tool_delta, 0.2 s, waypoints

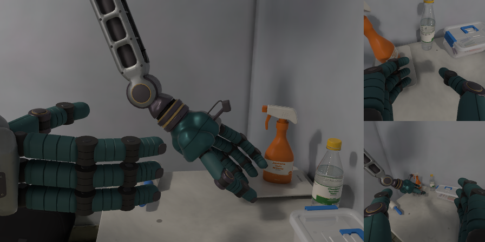R -119 225 543, 80 7 60, 59 10 -80, 202, tips 0 -119 232, 37 116 235, 0 116 235, -37 116 235. L 172 470 852, 76 63 -15, -20 1 -98, 92, tips 0 61 232, 37 -59 235, 0 -59 234, -37 -59 234. Camera 553, 0 34 94, 100 0 0

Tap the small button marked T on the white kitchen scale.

R500500500500500500500 L495501503500500500501t500500500i500500500m500500500r500500500
